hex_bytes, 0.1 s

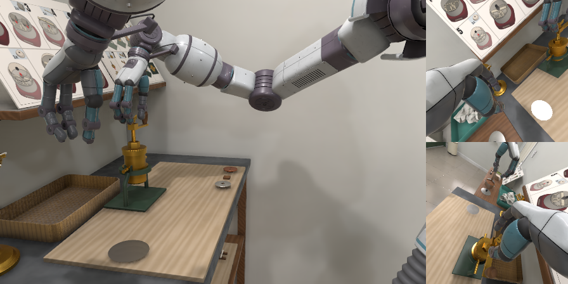R -227 160 970, 0 100 0, -36 0 -93, 46, tips 22 25 153, 30 92 155, 5 91 154. L -248 129 609, 0 100 0, 88 0 -48, 30, tips 21 -32 153, 30 -83 155, 5 -83 154. Base. Camera 433, 0 24 97, 100 0 0

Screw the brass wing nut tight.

81F8857F48008008009C9800800800800800800800800800800800800800800800BF1800800800800800800800800800800800800
